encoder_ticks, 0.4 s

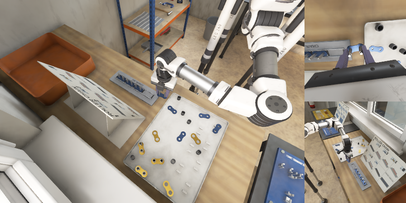R joints -29 80 97 125 102 90 74, 559 -220 863, 0 0 -100, -17 99 0, 41. Torso joints 680. Base. Camera 928 -24 1473, -42 -30 -86, -58 81 0
1718,2960,3153,3470,3207,3071,2886,41,680,0,0,2048

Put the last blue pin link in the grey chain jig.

1856,2957,3133,3332,3202,3063,2984,31,680,0,0,2048
